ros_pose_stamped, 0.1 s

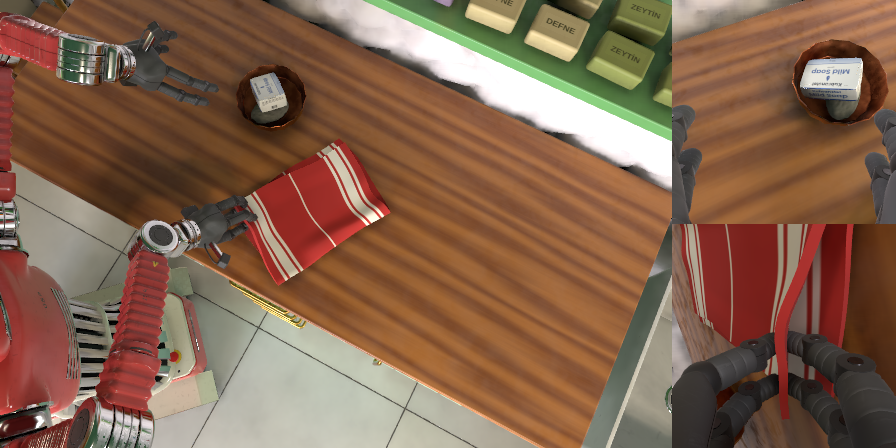R 601 108 38, 67 26 -70, -65 -25 -72, 0, tips 18 -8 147, 18 4 148, -18 3 147, -18 -8 146. L 578 396 171, 60 22 -77, 34 -94 0, 126, tips 19 74 147, 18 -74 147, -18 -74 147, -18 74 146. Camera 698 -246 1159, 7 24 -97, 96 -29 0
right_pose: {position: {x: 0.6013, y: 0.1077, z: 0.0379}, orientation: {x: -0.758, y: 0.522, z: -0.222, w: 0.321}}
right_gripper: {position: 0.0000}
right_thumb: {thumb_x: 0.0177, thumb_y: -0.0076, thumb_z: 0.1473}
right_index: {index_x: 0.0184, index_y: 0.0041, index_z: 0.1478}
right_middle: {middle_x: -0.0184, middle_y: 0.0030, middle_z: 0.1473}
right_ring: {ring_x: -0.0184, ring_y: -0.0079, ring_z: 0.1464}
left_pose: {position: {x: 0.5780, y: 0.3961, z: 0.1712}, orientation: {x: -0.926, y: -0.162, z: -0.336, w: 0.061}}
left_gripper: {position: 0.1261}
left_thumb: {thumb_x: 0.0189, thumb_y: 0.0743, thumb_z: 0.1468}
left_index: {index_x: 0.0184, index_y: -0.0736, index_z: 0.1470}
left_middle: {middle_x: -0.0184, middle_y: -0.0740, middle_z: 0.1466}
left_ring: {ring_x: -0.0184, ring_y: 0.0745, ring_z: 0.1464}

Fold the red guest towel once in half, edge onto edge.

right_pose: {position: {x: 0.5978, y: 0.1070, z: 0.0373}, orientation: {x: -0.759, y: 0.522, z: -0.222, w: 0.321}}
right_thumb: {thumb_x: 0.0184, thumb_y: 0.0280, thumb_z: 0.1221}
right_index: {index_x: 0.0184, index_y: -0.0430, index_z: 0.1064}
right_middle: {middle_x: -0.0184, middle_y: -0.0430, middle_z: 0.1068}
right_ring: {ring_x: -0.0184, ring_y: 0.0374, ring_z: 0.1099}
left_index: {index_x: 0.0184, index_y: -0.0732, index_z: 0.1471}
left_ring: {ring_x: -0.0184, ring_y: 0.0744, ring_z: 0.1465}
